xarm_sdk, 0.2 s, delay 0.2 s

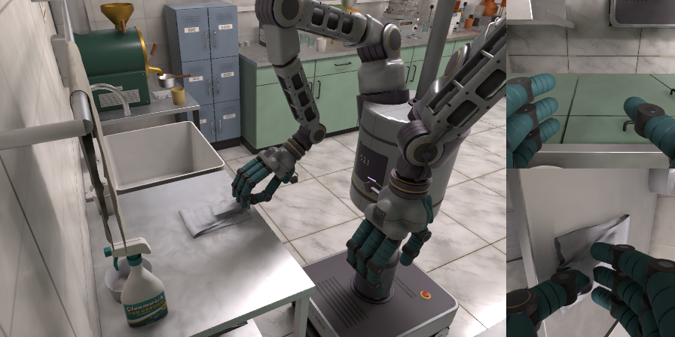R 613 -127 919, 79 0 -61, 61 0 79, 0, tips 0 -15 230, 37 12 233, 0 14 234, -37 13 234. L 448 403 1007, 0 0 -100, -100 0 0, 95, tips 0 63 232, 37 -61 234, 0 -60 235, -37 -60 235. Camera 1034 856 1695, -36 -78 -52, -91 42 0
right.set_servo_cartesian([613.0, -127.2, 919.3, 127.9, 0.0, 90.4])
right.set_gripper_position(1)
right.move_thumb(0.0, -14.8, 230.0)
right.move_index(36.8, 11.9, 233.5)
right.move_middle(0.0, 13.9, 234.3)
right.move_ring(-36.8, 13.1, 233.8)
left.set_servo_cartesian([447.6, 403.1, 1006.8, 179.9, 0.0, -89.9])
left.set_gripper_position(402)
left.move_thumb(0.0, 63.3, 231.9)
left.move_index(36.8, -60.7, 234.2)
left.move_middle(0.0, -60.3, 234.8)
left.move_ring(-36.8, -60.4, 234.6)

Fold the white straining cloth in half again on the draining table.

right.set_servo_cartesian([624.6, -132.8, 956.2, 132.4, 0.0, 90.4])
right.set_gripper_position(0)
right.move_thumb(0.0, -13.5, 229.7)
right.move_index(36.9, 12.7, 233.5)
right.move_middle(0.0, 11.0, 233.3)
right.move_ring(-36.9, 13.6, 233.8)
left.set_servo_cartesian([447.4, 403.0, 1007.0, 180.0, 0.0, -89.9])
left.set_gripper_position(405)
left.move_thumb(0.0, 63.7, 231.9)
left.move_index(36.9, -61.1, 234.2)
left.move_middle(0.0, -60.7, 234.8)
left.move_ring(-36.9, -60.8, 234.6)
